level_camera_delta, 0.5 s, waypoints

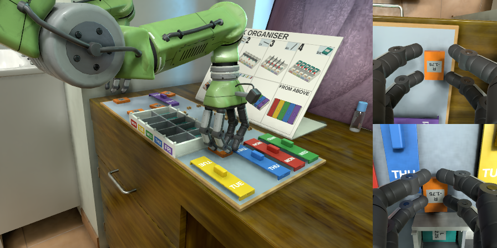R 100 274 534, 9 99 -11, -80 0 -60, 5, tips 18 -11 145, 18 9 144, -18 18 147, -18 -17 147. L -230 243 872, -11 99 -10, -61 1 79, 28, tips 19 22 147, 18 -22 147, -18 -21 146, -18 21 146. Base. Camera 309, 2 39 92, 100 -4 0

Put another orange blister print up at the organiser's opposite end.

R500492500500501500507t500497502i500505503m500495500r500504499 L500500500500500500501t500501500i500500499m500500500r500500500 B500500500
